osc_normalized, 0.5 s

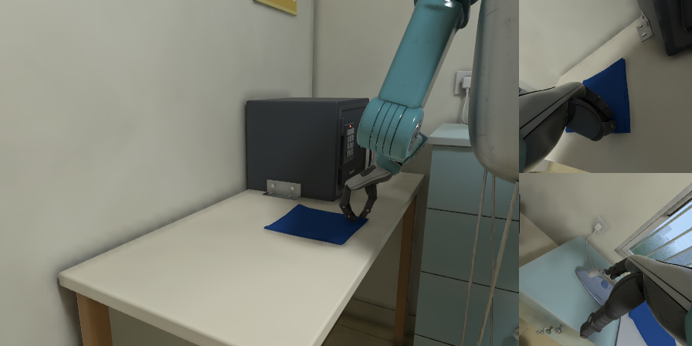R 403 76 1214, 0 0 -100, 100 0 0, 96, tips 15 -12 123, 21 106 124, 4 106 125. L 147 420 768, -1 1 -100, 50 -86 -1, 8, tips 16 -37 122, 21 -59 124, 4 -62 124. Camera -757 176 1091, 84 50 -23, 51 -86 -1

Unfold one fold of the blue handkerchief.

[0.000, 0.000, 0.000, 0.000, 0.000, 0.000, -1.00, 0.000, 0.000, 0.000, 0.000, 0.000, 0.000, 0.000, 0.000, 0.000, 0.000, 0.003, -0.011, 0.021, 0.005, -0.014, 0.54, -0.002, 0.008, -0.002, 0.000, -0.011, -0.005, 0.000, -0.009, -0.002]
